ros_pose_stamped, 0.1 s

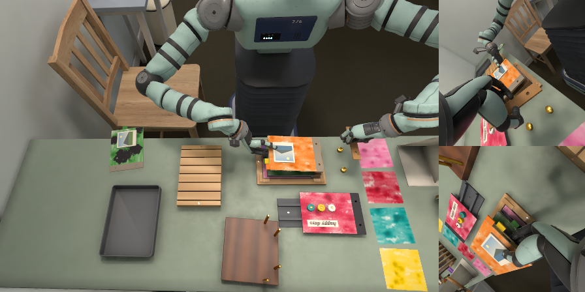R 503 -40 85, 14 99 -5, 9 -7 -99, 8, tips 14 33 102, 20 54 106, 5 53 105. L 500 192 117, 0 0 -100, 0 100 0, 9, tips 14 -23 91, 15 -53 92, 5 -37 55. Base. Camera 892 -164 883, -45 -6 -89, -2 100 -5
right_pose: {position: {x: 0.5028, y: -0.0401, z: 0.0846}, orientation: {x: -0.725, y: 0.016, z: -0.081, w: 0.683}}
right_gripper: {position: 0.0080}
right_thumb: {thumb_x: 0.0145, thumb_y: 0.0325, thumb_z: 0.1024}
right_index: {index_x: 0.0199, index_y: 0.0537, index_z: 0.1055}
right_middle: {middle_x: 0.0053, middle_y: 0.0525, middle_z: 0.1047}
left_pose: {position: {x: 0.4997, y: 0.1925, z: 0.1171}, orientation: {x: 0.002, y: -1.000, z: 0.000, w: 0.001}}
left_gripper: {position: 0.0094}
left_thumb: {thumb_x: 0.0140, thumb_y: -0.0234, thumb_z: 0.0907}
left_index: {index_x: 0.0151, index_y: -0.0534, index_z: 0.0922}
left_middle: {middle_x: 0.0052, middle_y: -0.0375, middle_z: 0.0552}
base: {forward: 0.0000, left: 0.0000, turn_left: 0.000}

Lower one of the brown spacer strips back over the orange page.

right_pose: {position: {x: 0.5027, y: -0.0404, z: 0.0847}, orientation: {x: -0.730, y: 0.017, z: -0.080, w: 0.679}}
right_gripper: {position: 0.0000}
right_thumb: {thumb_x: 0.0145, thumb_y: 0.0435, thumb_z: 0.0984}
right_index: {index_x: 0.0190, index_y: 0.0472, index_z: 0.1039}
right_middle: {middle_x: 0.0054, middle_y: 0.0462, middle_z: 0.1015}
left_pose: {position: {x: 0.4997, y: 0.1923, z: 0.1172}, orientation: {x: 0.002, y: -1.000, z: 0.000, w: 0.001}}
left_gripper: {position: 0.0000}
left_thumb: {thumb_x: 0.0140, thumb_y: -0.0253, thumb_z: 0.0893}
left_index: {index_x: 0.0157, index_y: -0.0487, index_z: 0.0898}
